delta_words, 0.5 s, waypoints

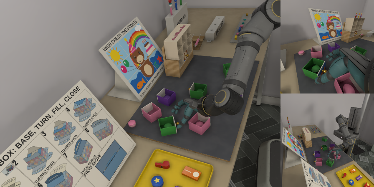R 12 620 634, -70 72 -7, -9 0 100, 68, tips 12 -1 105, 18 79 106, 3 80 105. Base. Camera 677, -12 61 79, 98 19 0

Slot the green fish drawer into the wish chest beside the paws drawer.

R left 19 down 24 near 3 tipaway 0 close 1t500501500i500500500m500500500
